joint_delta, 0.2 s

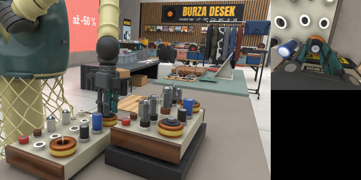R joints 125 -11 -31 114 64 -36 129, 641 -401 128, 0 0 -100, 32 95 0, 36. Torso joints 723. Base. Camera 941 -1130 409, -25 94 -25, 96 27 4

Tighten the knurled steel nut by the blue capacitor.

R512520518500471521398500 B500500500
